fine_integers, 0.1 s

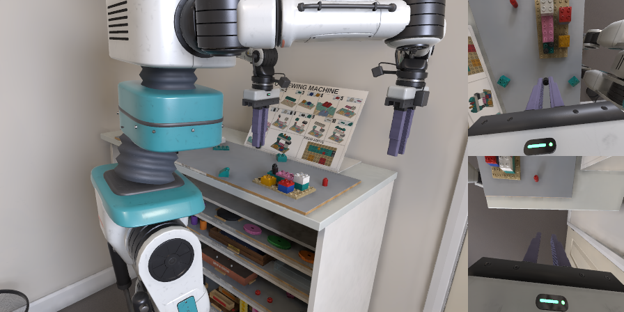R 576 -242 153, -1 0 -100, 99 17 0, 26. L 368 89 109, 0 0 -100, -94 -33 0, 14. Base. Camera -243 -771 395, 50 81 -30, 86 -51 5
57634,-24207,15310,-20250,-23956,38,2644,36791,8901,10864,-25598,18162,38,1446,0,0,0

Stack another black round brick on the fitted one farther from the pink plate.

57635,-24206,15343,-20242,-23948,23,2644,37675,4527,10964,-25087,18977,-45,0,0,1,0
